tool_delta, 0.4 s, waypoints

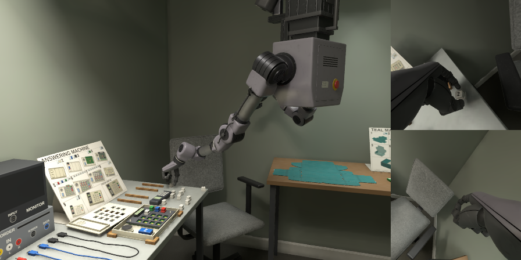R 402 174 1975, 0 100 0, -66 0 75, 0, tips 33 78 94, 26 110 121, 5 40 64, -11 37 59, -27 36 54. L -137 519 1570, 0 100 0, 90 0 -43, 13, tips 15 -27 124, 22 -66 126, 5 -43 74, -11 -40 66, -27 -38 59. Base. Camera 543, 0 14 99, 100 1 0

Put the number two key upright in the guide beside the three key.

R500500500t500500500i500500500m500500500r500500500l500500500 L500500500500500500490t500493500i500509500m500500500r500500500l500500500 B500500500
